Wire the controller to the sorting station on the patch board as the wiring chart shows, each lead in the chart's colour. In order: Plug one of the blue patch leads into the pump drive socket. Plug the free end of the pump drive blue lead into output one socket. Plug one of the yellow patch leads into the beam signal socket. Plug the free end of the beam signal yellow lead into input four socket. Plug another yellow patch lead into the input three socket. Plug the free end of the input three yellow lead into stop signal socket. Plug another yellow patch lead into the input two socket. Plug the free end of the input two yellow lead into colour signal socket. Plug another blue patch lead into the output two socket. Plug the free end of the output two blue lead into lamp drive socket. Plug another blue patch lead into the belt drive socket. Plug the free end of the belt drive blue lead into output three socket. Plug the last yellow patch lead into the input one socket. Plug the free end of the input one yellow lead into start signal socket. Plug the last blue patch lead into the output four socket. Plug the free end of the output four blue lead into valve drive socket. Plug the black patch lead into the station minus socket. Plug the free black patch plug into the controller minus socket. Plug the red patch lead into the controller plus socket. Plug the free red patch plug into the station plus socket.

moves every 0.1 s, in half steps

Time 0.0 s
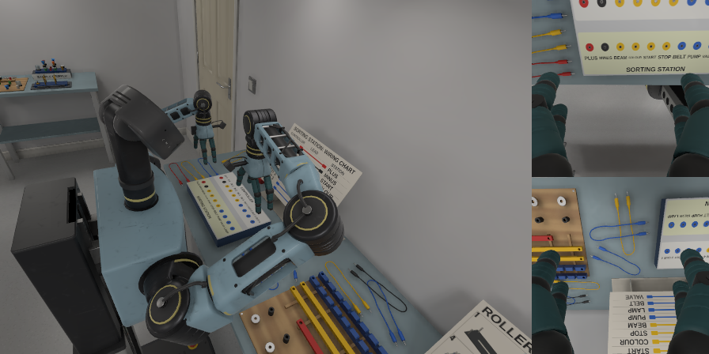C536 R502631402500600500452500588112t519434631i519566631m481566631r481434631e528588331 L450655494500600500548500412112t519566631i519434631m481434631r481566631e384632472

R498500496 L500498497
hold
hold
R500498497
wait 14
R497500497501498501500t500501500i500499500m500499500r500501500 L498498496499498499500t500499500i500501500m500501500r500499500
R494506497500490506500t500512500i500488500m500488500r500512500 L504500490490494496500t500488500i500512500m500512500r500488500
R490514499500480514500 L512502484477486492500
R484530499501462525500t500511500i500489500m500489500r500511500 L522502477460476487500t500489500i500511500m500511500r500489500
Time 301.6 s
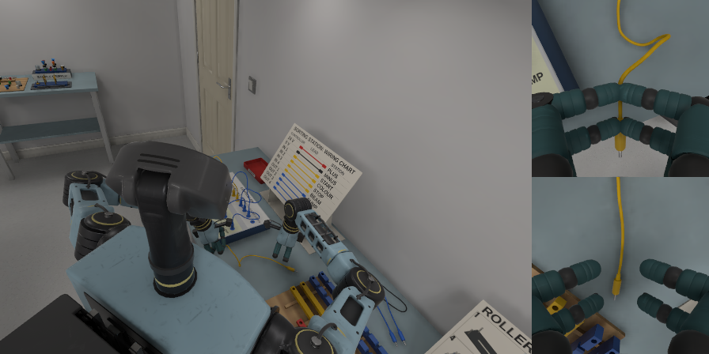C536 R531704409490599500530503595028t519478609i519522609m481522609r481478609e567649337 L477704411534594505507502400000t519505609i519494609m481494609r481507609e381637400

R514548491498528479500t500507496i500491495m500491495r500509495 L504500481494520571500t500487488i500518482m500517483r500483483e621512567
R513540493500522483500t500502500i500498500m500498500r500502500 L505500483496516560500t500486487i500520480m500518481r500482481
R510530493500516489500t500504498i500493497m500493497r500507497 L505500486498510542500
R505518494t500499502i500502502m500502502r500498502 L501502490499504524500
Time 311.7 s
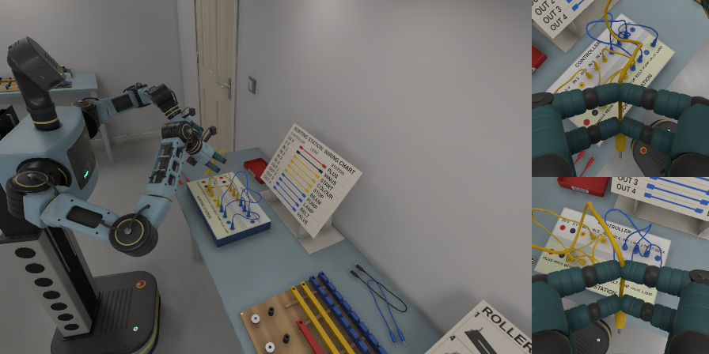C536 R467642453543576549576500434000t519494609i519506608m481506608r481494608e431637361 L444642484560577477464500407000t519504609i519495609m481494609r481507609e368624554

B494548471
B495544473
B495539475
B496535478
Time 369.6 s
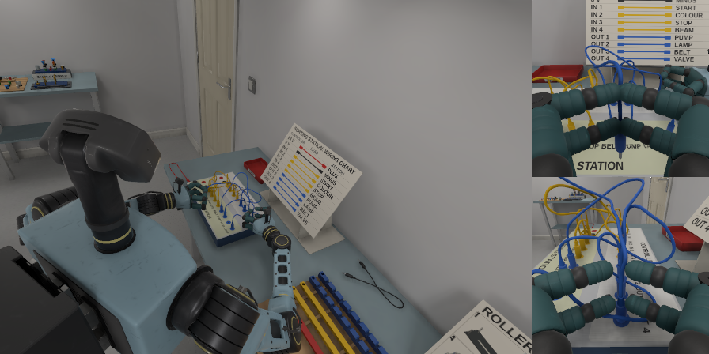C536 R502694452450507587587500550011t519486609i519513608m481513609r481486608e524682329 L460675453587507549549500413000t519505609i519494609m481494608r481506608e344669391

Rr500499501
R501498496t500494500i500507500m500506500r500494500
R504498490t500485505i500515505m500515505r500485505
R507496484t500475516i500527520m500527520r500473520
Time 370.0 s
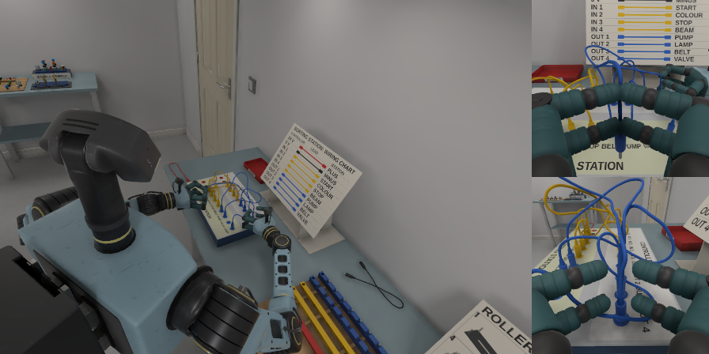C536 R503694452450507587587500550023t519480610i519520610m481520610r481481610e524682328 L460675453587507549549500413000t519505609i519494609m481494608r481506608e344669391

R511494480t500471521i500526521m500526521r500474521
R512492476 L497500497
R516492471i500514507m500513507r500486507e519498474 L484502491
R517490467t500496502m500507502r500489503e522498471 L463504481
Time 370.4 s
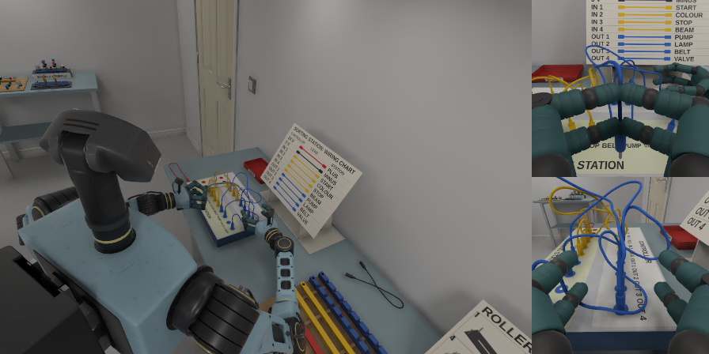C536 R505693448451507587587500549078t519451630i519546630m481546630r481455630e526682324 L460675452587507549549500413000t519505609i519494609m481494608r481506608e344669390

R519486463r500490502e523496467 L433508467
R521482457 L405512455t500491493i500512490m500511491r500489491
R524480451r500496500 L385518444t500490492i500514488m500513489r500487489
R528476447 L389522440t500489490i500516486m500514487r500486487
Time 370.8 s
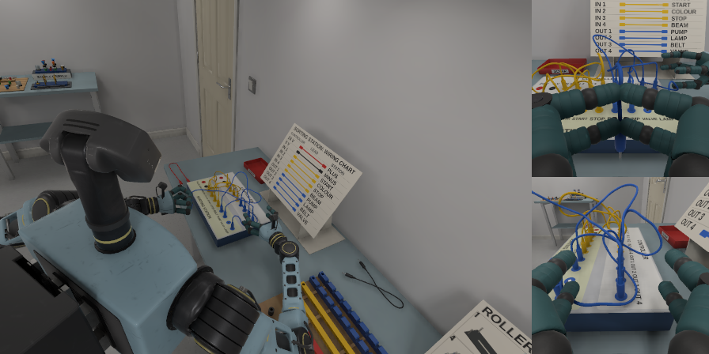C536 R508691442451507587587500549085t519450631i519551631m481549631r481447632e531681317 L447677447587508549549500413000t519505609i519494609m481494608r481506609e333662377

R531470441r500500499 L460526454501498499500t500488489i500517484m500516485r500484485
R536462435r500501499 L547526476t500487488i500519482m500517483r500482483
R543454425r500503499 L616524499t500486487i500519480m500518481r500482481
R547446424r500503500 L640520511
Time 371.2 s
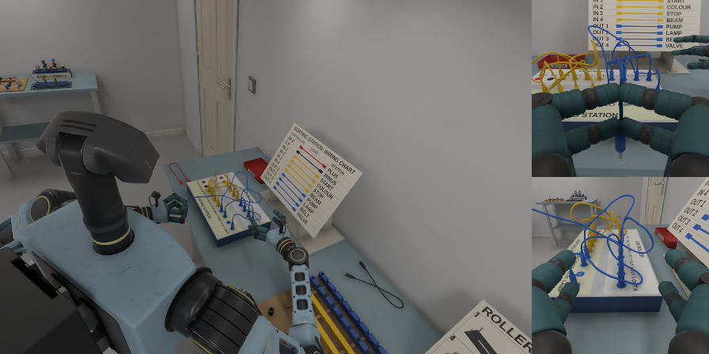C536 R515684430451507587587500549085t519450631i519551631m481550631r481447631e536678306 L447682440586506550550500413000t519505609i519494609m481494608r481506608e336667371

R535452440r500503500 L643516517
R520462461 L636512519m500518482e604568576
R512468476 L617508519e594548569
R512466481 L595506521e581532560
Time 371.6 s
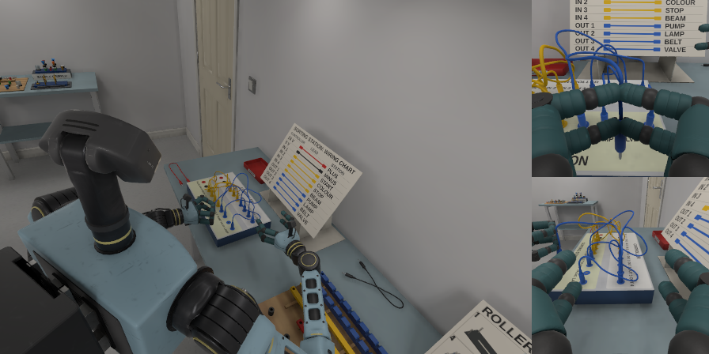C536 R520677422451507587587500549085t519450631i519551631m481550631r481450631e540673298 L471684444586506550550500414000t519505609i519494609m481494608r481506608e355681383

R512464478 L576506522e568522548
R512464478 L563504524e558514541
R509470481 L550504523e548508534
R507478487 L537504519e538504527
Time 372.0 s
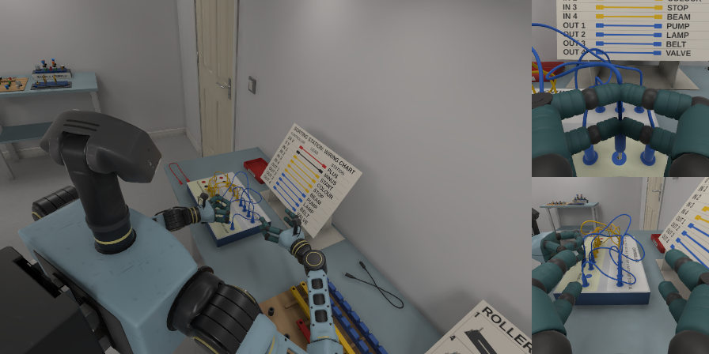C536 R523671418451507587587500549085t519450631i519551631m481550631r481450631e543670294 L483686449586506550550500413000t519505609i519494609m481494608r481506608e366685390

L523502511e523502516
Le510500510
Lt500487488i500518482m500517483r500483483
R497498497 Lt500490491i500515487m500514488r500486488
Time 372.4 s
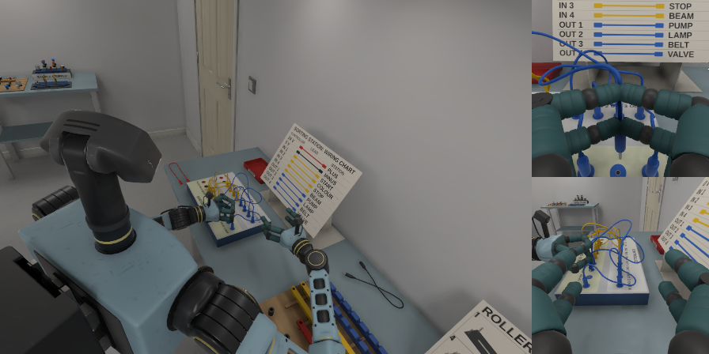C536 R523670418450507587587500550085t519450631i519551631m481550631r481450631e543669294 L487686450586507550550500413000t519505609i519494609m481494608r481506608e369685392

Lt500492494i500511491m500510492r500490492
Lt500493494i500510492m500509493r500491493
hold
L497500500
L496500502
hold
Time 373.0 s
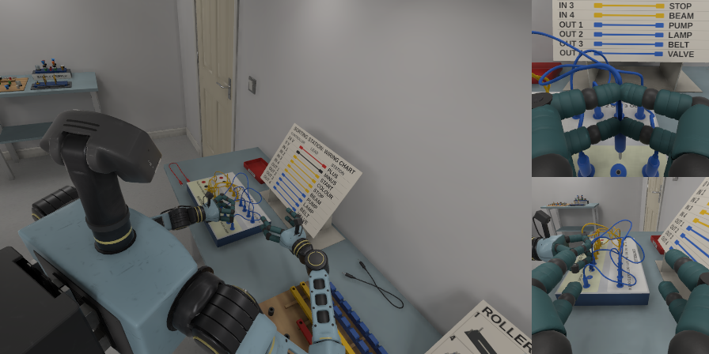C536 R523670417450507587587500550085t519450631i519551631m481550631r481450631e543669294 L486686450587507550550500413000t519505609i519494609m481494609r481506609e369685392

hold
hold
L490508496
L483516492
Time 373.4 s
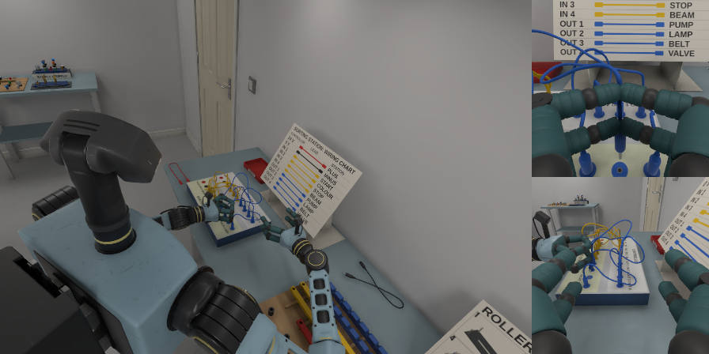C536 R523670417450507587587500550085t519450631i519551631m481550631r481450631e543669294 L486687450587507550550500413000t519505609i519494609m481494609r481506609e368685392

L486520495
L494516497
L501514501
R499500499 L504512501
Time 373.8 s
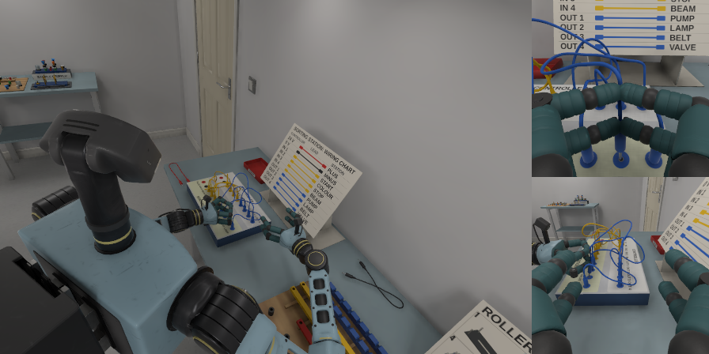C536 R523670417450507587587500550085t519450631i519551631m481550631r481450631e543669294 L485690450586507550550500413000t519505609i519494609m481494609r481506609e368686389

L501510499
L496508496
L488506492
L484506491
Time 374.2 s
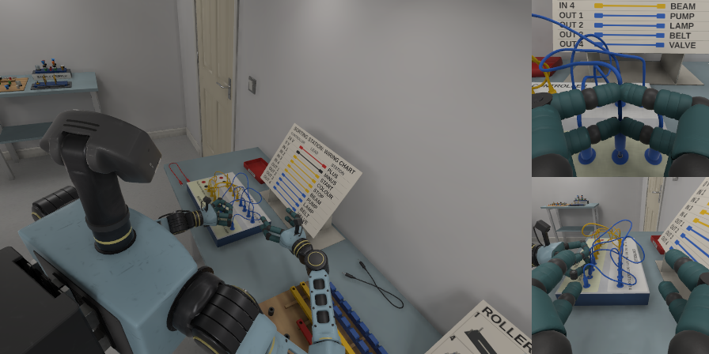C536 R523670417450507587587500550085t519450631i519551631m481550631r481450631e543669293 L484691449587507550550500413000t519505609i519494609m481494609r481506609e368686388

L486510492t500491493i500512490m500511491r500489491
L489516495t500490492i500514488m500513489r500487489
L493520496t500489490i500516485m500515486r500485486
L494522497t500488489i500517484m500516484r500484484
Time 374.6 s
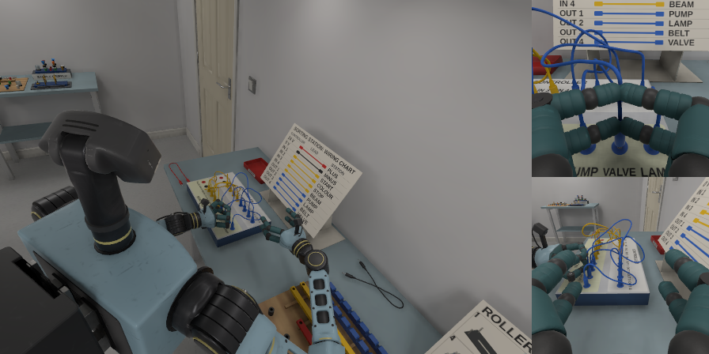C536 R523670417450507587587500550085t519450631i519551631m481550631r481450631e543669294 L483693448587506550550500413000t519505609i519494609m481493609r481506609e367686386

L496528499t500487488i500519482m500518482r500482482
L496530499t500486487i500519480m500519480r500481481
L497522500
hold
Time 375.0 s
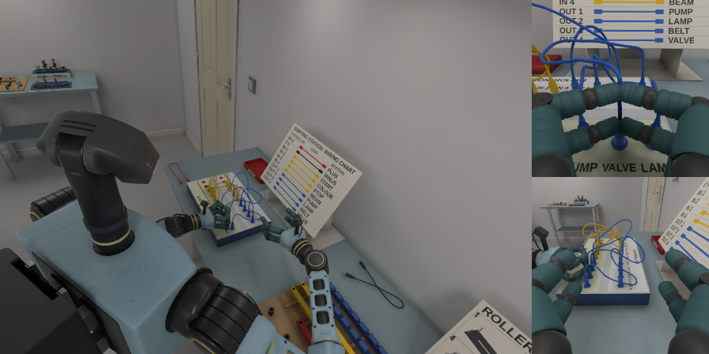C536 R523669417450507587587500550085t519450631i519551631m481550631r481450631e543669294 L483694448587506550550501413000t519505609i519494609m481493609r481506609e368687385

L497522500497500503500
hold
hold
L496516502
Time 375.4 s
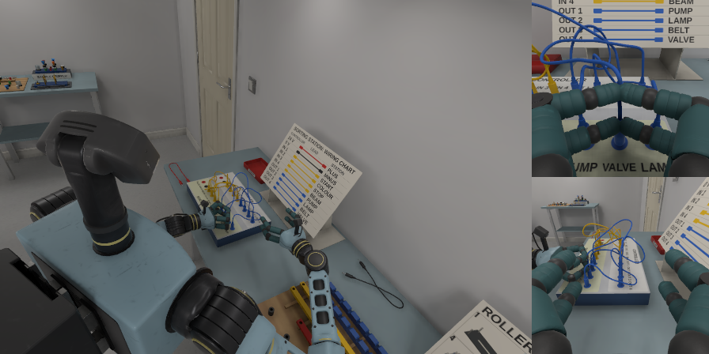C536 R523670417450507587587500550085t519450631i519551631m481550631r481450631e543670294 L483694448587506549549501413000t519505609i519494609m481493609r481506609e367687386

L496508502
L497502500
L497498500
hold
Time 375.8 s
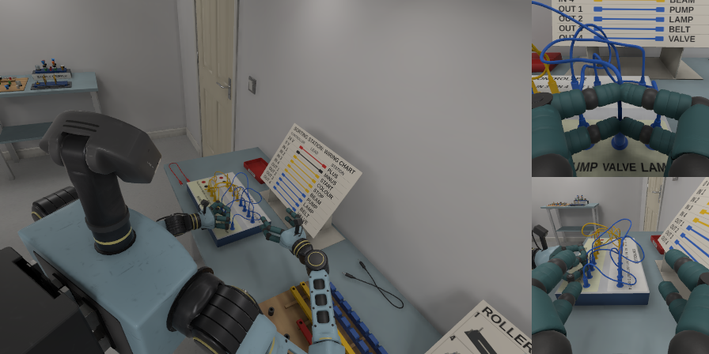C536 R523670417450507587587500550085t519450631i519551631m481550631r481450631e543670294 L483694448587507549549500413000t519505609i519494609m481493609r481506609e367686386

Rt500506500i500495500m500494499r500506500 Li500519481m500519480r500482481
R504498493497498500500t500511491i500489491m500487488r500512490 L497500500t500491491i500514487m500514486r500487487
R515500487494498503500t500512488i500489490m500486487r500512488 L496500499t500499497i500504495m500504495r500496495
R531500479487496505500t500517482i500483483m500484483r500517482e518474490 L490498496t500514500i500484500m500485500r500515500
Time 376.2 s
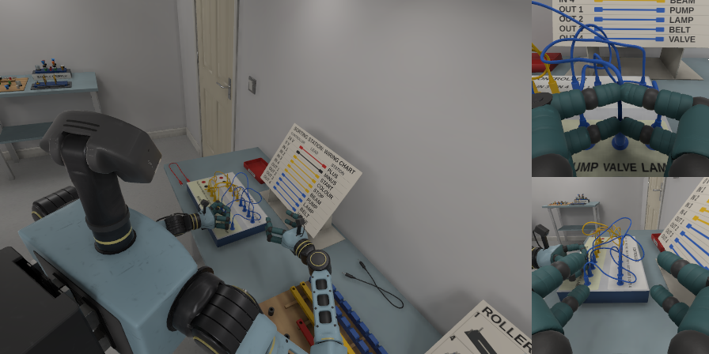C536 R524670417450508586586501550066t519460625i519542626m481539624r481460625e544669293 L482694448587507549550500413000t519505609i519494609m481493609r481507609e367686386

R542502473483494506500t500513486i500485485m500487487r500514486e524466487 L486498492t500524507i500470508m500471508r500529508
R554502466473494508500t500511490i500488488m500490490r500511489 L478496488t500536518i500457522m500455522r500545522
R564502459465494511500t500509495i500491492m500491494r500509493 L476494485t500531521i500469521m500469521r500531521
R571504454454496514500t500508498i500492496m500492497r500508497 L473490482t500519514i500483513m500482513r500517513
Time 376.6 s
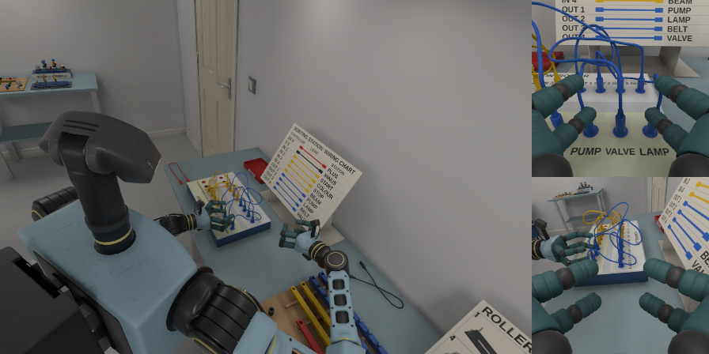C536 R535670410446520582584516552033t519476610i519526611m481524610r481475610e549661290 L478693446587508549550500413071t519543628i519456628m481466628r481535628e363686384

R575504453445498514500t500503499i500492498m500497499r500503498 L471490484i500495505m500484506r500515506
R575504455440504514500t500503499i500497499m500496499r500505499 L470488482i500500502m500483503r500516503
R569502456438510513500i500498499m500498499r500502499 L463484478m500494501r500506501
R562500457438516510500t500505498i500496497m500494497r500506497 L453478474m500501500r500499500
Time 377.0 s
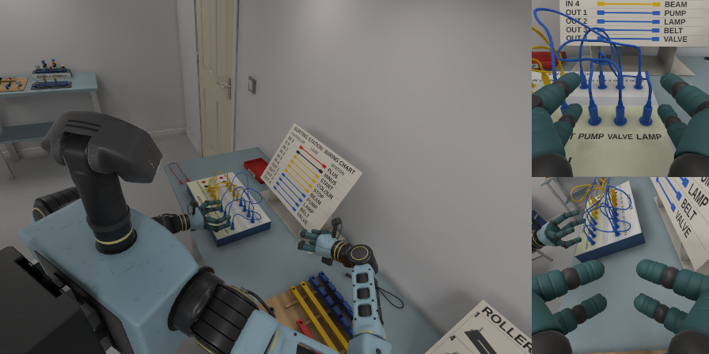C536 R548672402445543572583541539024t519480609i519521609m481520609r481480609e554649289 L473691443587508549550500413075t519546631i519454631m481450632r481549632e358684381

R558500459439522509500t500502500i500496499m500497499r500502499 L448474470
R555500462441526507500t500504498i500493497m500494497r500506497 L448458470
R553500465442530506500t500499501i500501501m500501501r500499501 L455440472
R550500467445534506500t500498501 L474414470501504496500
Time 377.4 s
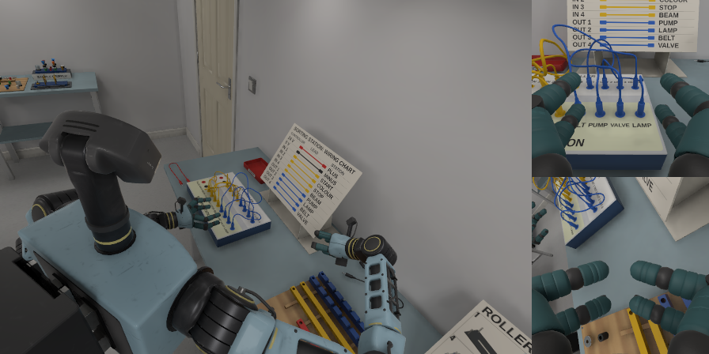C536 R559673395453564560584554508017t519483608i519516608m481516607r481483607e557642290 L464683438587508549549500413075t519546631i519454631m481454631r481546631e349679377

R549502469446538504500m500503502 L500400465500508492500
R547502470448540503500 L542406452495516487500
R547502470451542503500 L579426443493526487500e536504575
R544502470452546501500 L604444436493534490500e558504599
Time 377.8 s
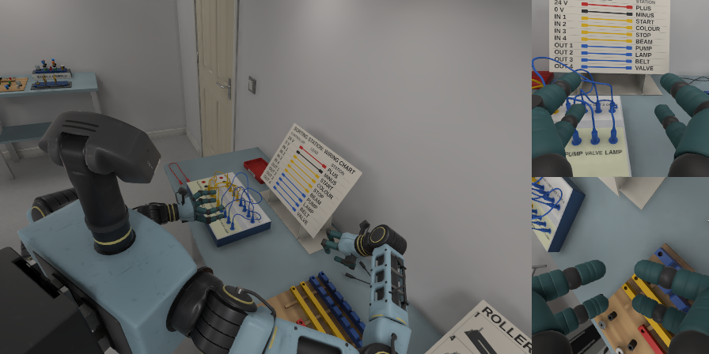C536 R568674389464580548580553471022t519481609i519519609m481519609r481481609e558640292 L473668429592503540540495408075t519546631i519454631m481454631r481546631e348676384

R544502470456548500500 L613452433494538497500e573496615
R543500472458550498500 L614456432497540506500e586484622
R542502470460552498500 L614456432500540511500t500496497i500504495m500504497r500496496e598470626
R542502470462554497500 L614456432503540517500t500494493i500505494m500510488r500495495
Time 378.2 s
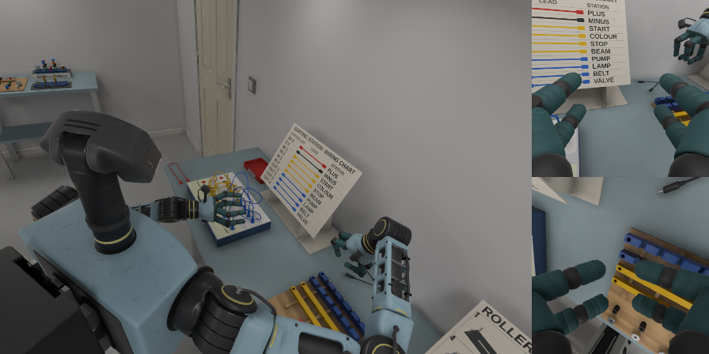C536 R576674384478591534565540435022t519481609i519519609m481519609r481481609e559638295 L494660417598506519519494402071t519544629i519456629m481456630r481544630e363676403

R544502470465554497500 L614456432506540522500t500494491i500506491m500505494r500494491
R544502470466554495500 L615456430512542528500t500495491i500505491m500505491r500495491
R546502469467556497500 L615454430515542534500t500498497i500502498m500500499r500497497
R547502468469556495500 L615452430517538538500t500494499i500510498m500510496r500490499
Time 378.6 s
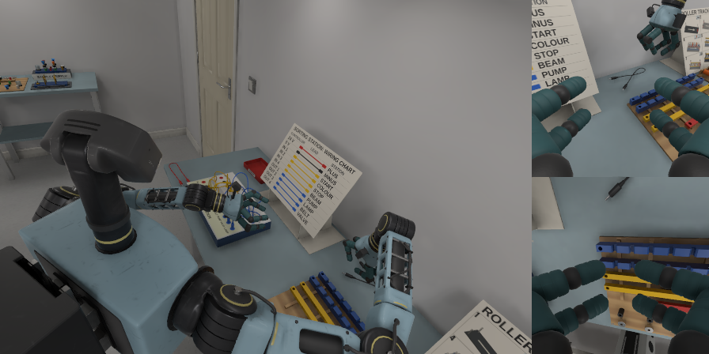C536 R585675378488597520538523411022t519481609i519519609m481519609r481481609e560637298 L515653405597522496496501400060t519538621i519462622m481462622r481538622e387665422

R550502467470558494500 L615450430517536541500t500499499i500502498m500501497r500498497e663380549
R551504466473556494500 L615450430514530541500t500495499i500508498m500508499r500492498e666378519
R550504465476552494500 L614452432511526541500t500491497i500513496m500513498r500487496e664382490
R544504468480544492500 L606454435507518537500t500489496i500517495m500517496r500483495e649398465
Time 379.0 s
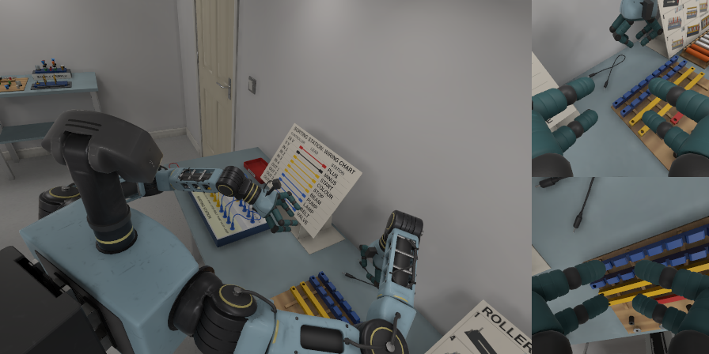C536 R595676372496600507506507400022t519481609i519519609m481519609r481481609e560637302 L536645393587546482477506403041t519530619i519472620m481472620r481527620e415645427

R537502472484534493500 L593458439501512531500t500503500i500497500m500497499r500504500
R528500479489524495500 L571466451496506521500t500509500i500488500m500488499r500512499
R519500485493516496500 L549476466495502514500r500514501
L525486482
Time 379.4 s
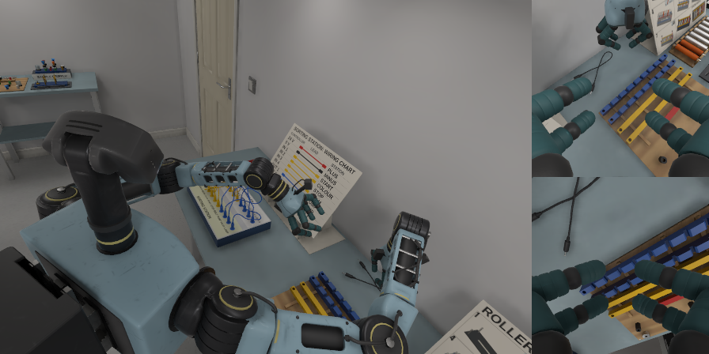C536 R601677368499600501492501400022t519481609i519519609m481519609r481481609e560637305 L549640385579557478473500404054t519536619i519466619m481466619r481534619e434634419

R501498499499504499500 Lt500501500
L500498497500498500500r500502500
hold
R497498497
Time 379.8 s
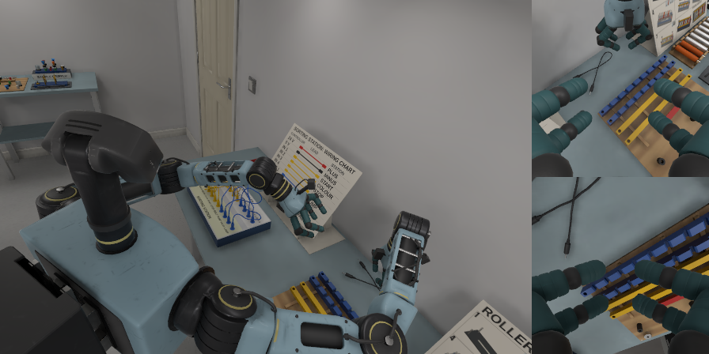C536 R601677369499600500491500400022t519481609i519519609m481519609r481481609e560637305 L549640385579558478473500404056t519536619i519464619m481464619r481536619e436633417

hold
B505504497
B513511492
B522519486
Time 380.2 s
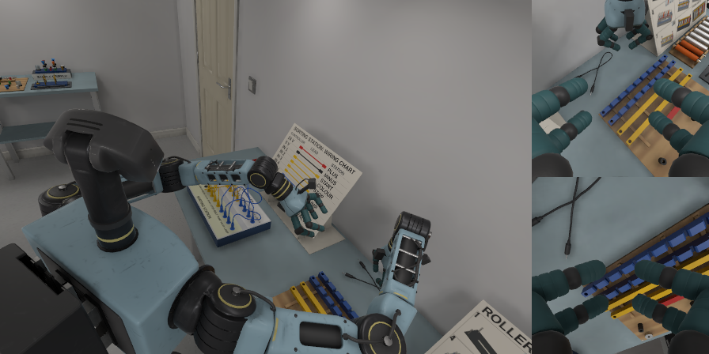C536 R601677369499600501489501401022t519481609i519519609m481519609r481481609e560637307 L550640386578558477472501404056t519536619i519464619m481464619r481537619e436633420

B530526480
B538533476
L496498502 B544538472
B548541469
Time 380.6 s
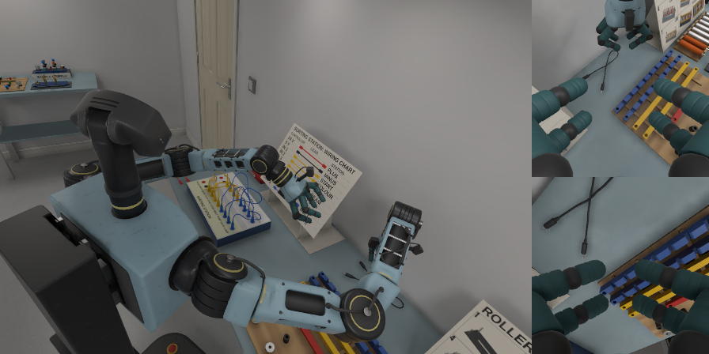C536 R600677379500600500482500402022t519481609i519519609m481519609r481481609e555637318 L550640400577558471465500406056t519536619i519464619m481464619r481537619e440633440

B550542467
B551543467
B550542468
B547540470
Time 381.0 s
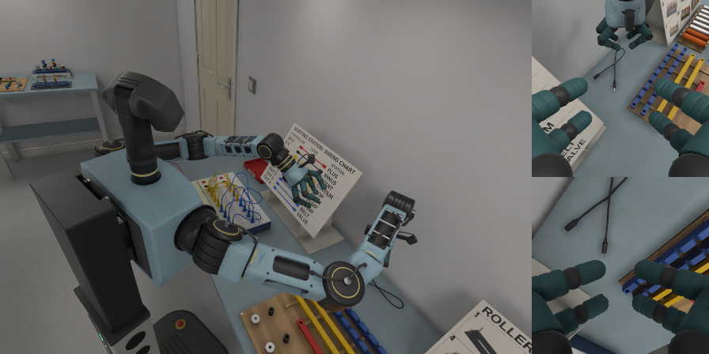C536 R601677390500600500472500404022t519481609i519519609m481519609r481481609e550637334 L553640416573558464456500410056t519536619i519464619m481464619r481537619e447633466

B542536473
B535531477
B528524482
B519516487
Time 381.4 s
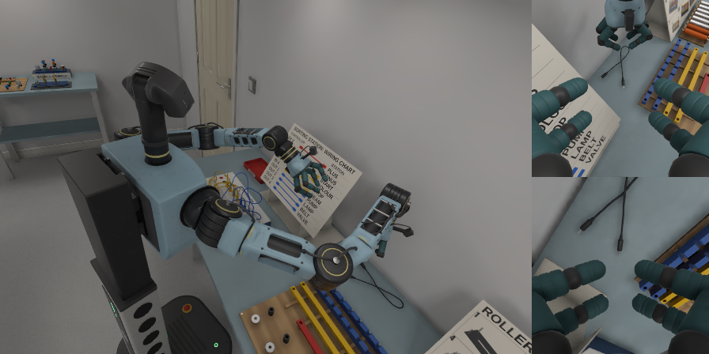C536 R602677398500600500466500406022t519481609i519519609m481519609r481481609e547637345 L556640427571557459450500413056t519536619i519464619m481464619r481537619e454632484

B510508493
hold
hold
hold
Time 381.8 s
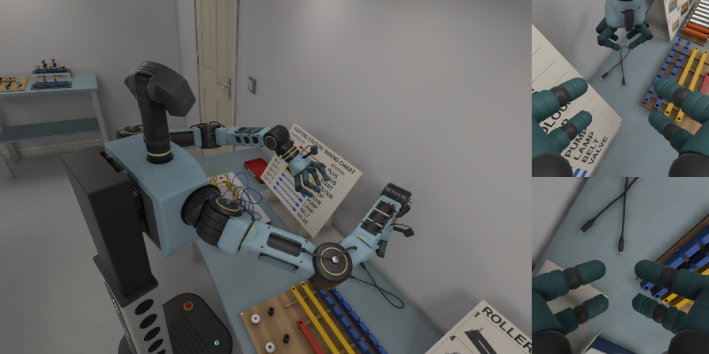C536 R602677398500600501466500406022t519481609i519519609m481519609r481481609e546637347 L556640426571558459450500414056t519536619i519464619m481464619r481537619e455632487

hold
hold
hold
hold
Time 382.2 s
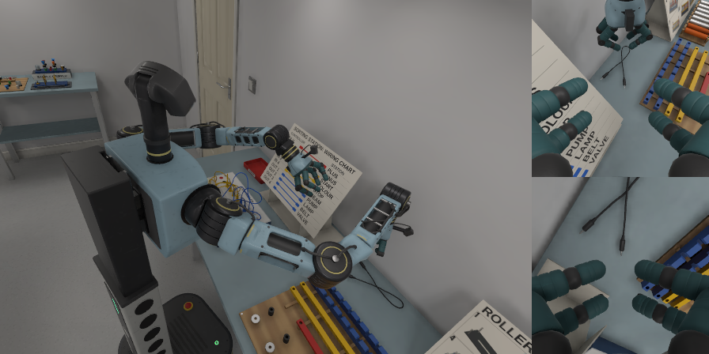C536 R602677399499600500466500406022t519481609i519519609m481519609r481481609e547637347 L556640427571558459450500413056t519536619i519464619m481464619r481537619e455633487

hold
hold
hold
R497500500 L497496503
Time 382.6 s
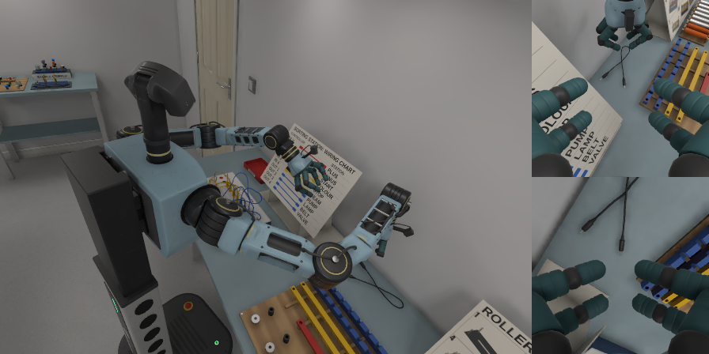C536 R602677398500600500466500406022t519481609i519519609m481519609r481481609e547637347 L556640427571558459450500413056t519536619i519464619m481464619r481537619e455633487

R494506497 L495488514
R491516492 L495476531
R485532486501502501500 L495458555
R482546481502502504500 L495442578
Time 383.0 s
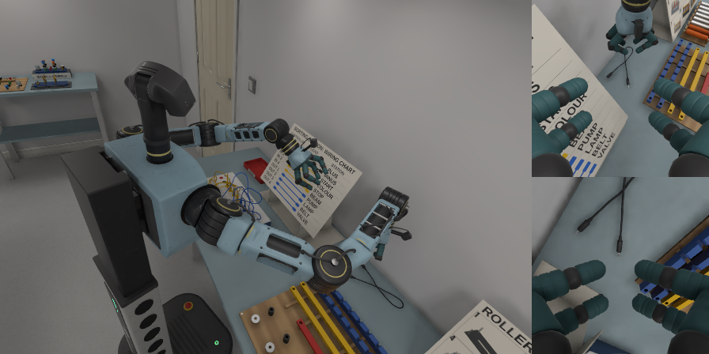C536 R601681397499600501465500406022t519481609i519519609m481519609r481481609e546637345 L556635434571558459450500413056t519536619i519464619m481464619r481537619e454631489

R484564479500504503500 L491430596
R487578479500506500500 L492426599
R494586486500508497500 L492448570
R501588490498510496500 L492480523
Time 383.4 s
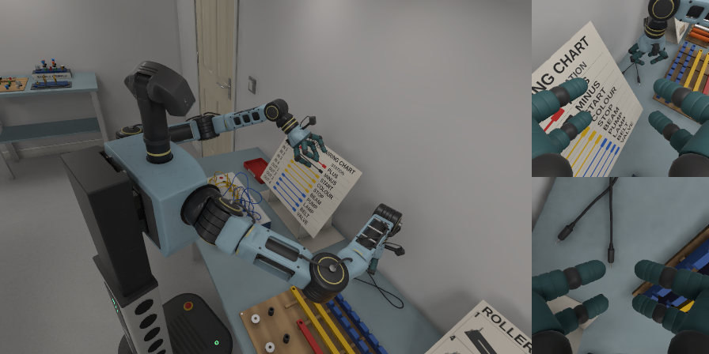C536 R599695394499600501462500408022t519481609i519519609m481519609r481481609e544640341 L555625449571558459450500414056t519536619i519464619m481464619r481537619e451627493

R508580500498508496500 L492522462
R513568504500508497500 L492552418
R514554508501506499500 L491568398
R516546509500506500500 L490566403e516524477
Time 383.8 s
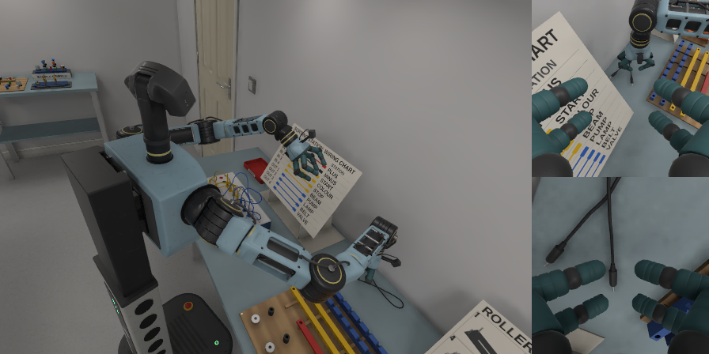C536 R602707394499600500457500410022t519481609i519519609m481519609r481481609e544644344 L555633435571558459450500413056t519536619i519464619m481464619r481537619e452630492

R513536510 L491552422
R509524508 L491536448
R504512504500502497500 L494518472
R499504501
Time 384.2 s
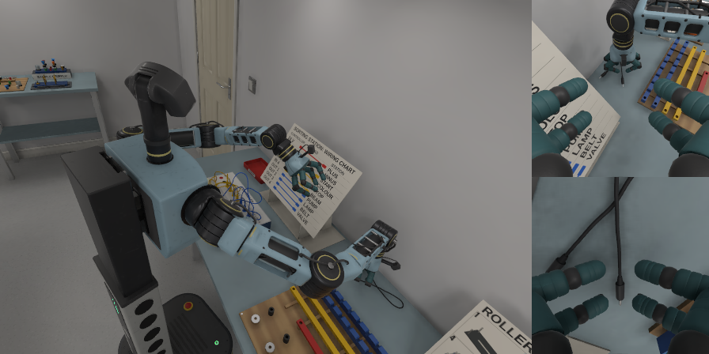C536 R604712396499600500456500410022t519481609i519519609m481519609r481481609e544647349 L554640426571558459450500413056t519536619i519464619m481464619r481537619e454633489

hold
hold
hold
hold
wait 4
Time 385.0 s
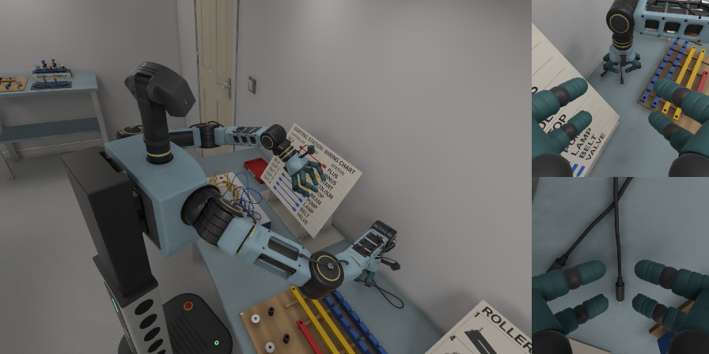C536 R604712395500600500456500410022t519481609i519519609m481519609r481481609e544647348 L554640426571558459450500413056t519536619i519464619m481464619r481537619e454633489

R497512500
R499526501500498500500
R499538501
R499538501
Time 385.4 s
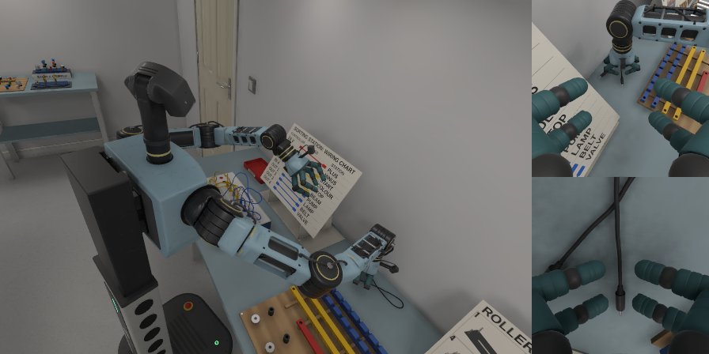C536 R604717396499600500456500410022t519481609i519519609m481519609r481481609e544649350 L554640426571558459450500413056t519536619i519464619m481464619r481537619e454633489

R497530500
R497522500t500505500i500495500m500495500r500504500
R497514500
R497508500t500505500m500495500r500504500
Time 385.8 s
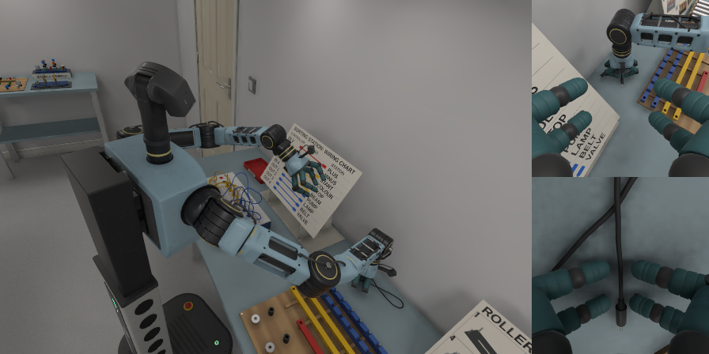C536 R605721396500600500456500410014t519485609i519516609m481515609r481484609e544651351 L554640426571558459450500413056t519536619i519464619m481464619r481537619e454633489

Rt500505500i500495500m500495500r500504500
R496500499t500505500i500495500m500495500r500504500
Rt500505500m500495500r500504500
Rt500505500i500495500m500495500r500504500
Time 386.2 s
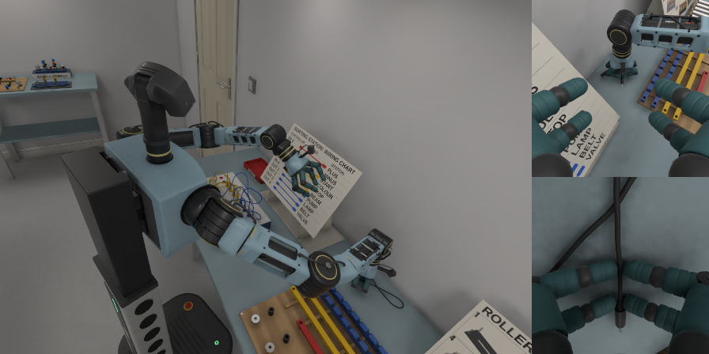C536 R604721396500600500456500410005t519490609i519511609m481510609r481488608e544651351 L554640426571558459450500413056t519536619i519464619m481464619r481537619e454633489

Rt500505500i500495500m500495500r500504500
Rt500505500m500495500r500504500
Rt500501500i500497500m500501500r500499500
Rt500505496i500491494m500492494r500508494
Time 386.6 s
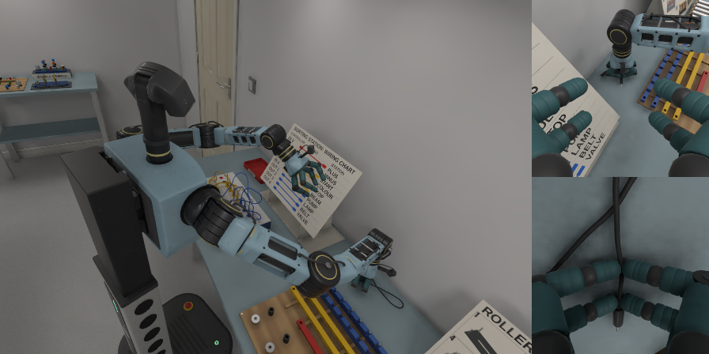C536 R604721396500600500456500410000t519493610i519509610m481508610r481489609e544651351 L554640426571558459450500413056t519536619i519464619m481464619r481537619e454633489

Rt500511491i500484486m500484486r500516487
Rt500514487i500479480m500480480r500521481
R497496500i500480481m500481482r500519483
R497492500t500511490i500484485m500485486r500516486
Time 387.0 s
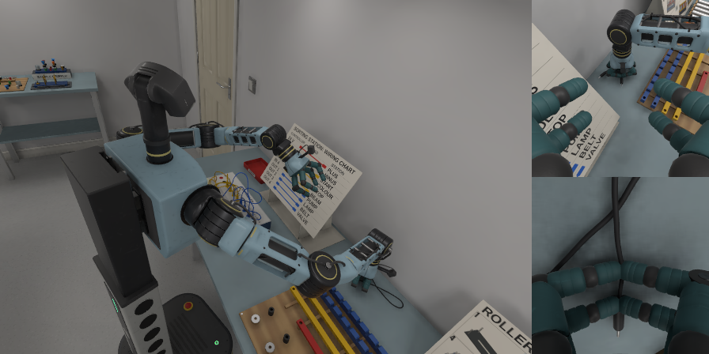C536 R604721396500600500456500410000t519495607i519506607m481504607r481493607e544651351 L554640426571558459450500413056t519536619i519464619m481464619r481537619e454633489

R497484500i500484485m500484486
R497478500t500509493i500486488m500486488r500514488e504486498
R497474500t500507495i500490492m500490492r500510492 L494498500
R497472500t500505497i500492494m500492494r500508494
